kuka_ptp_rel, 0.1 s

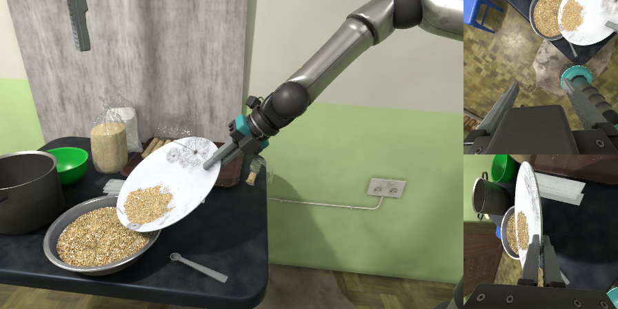R joints 104 7 -136 92 40 -22 -19, 508 91 179, 50 44 -74, -31 -70 -64, 6. L joints -26 130 31 73 125 -98 6, 396 390 469, 0 0 -100, 0 -100 0, 80. Torso joints 253. Camera 52 430 510, 67 -58 -47, -64 -77 5

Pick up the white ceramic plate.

R: PTP_REL {A1 0.03, A2 -0.58, A3 -0.17, A4 -0.17, A5 0.40, A6 -0.57, A7 -0.21}
R: GRIP(0.3)
L: PTP_REL {A1 -0.02, A2 -0.26, A3 -0.11, A4 0.54, A5 -0.16, A6 0.40, A7 0.24}
SET_torso({t1 2.9})
